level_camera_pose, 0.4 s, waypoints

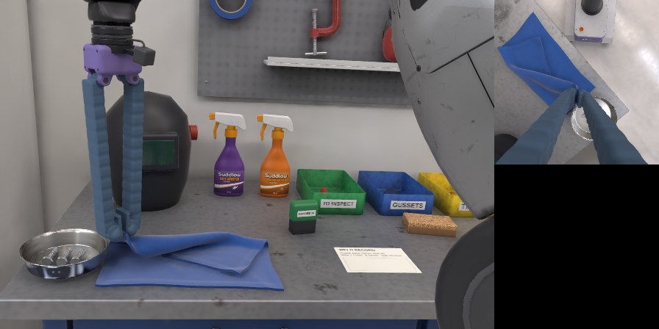R -210 341 759, 0 100 1, -69 1 -72, 3. Camera 435, 1 28 96, 100 -5 0
R447585440500600501431501428003

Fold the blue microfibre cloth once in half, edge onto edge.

R448587437500600499434499425000
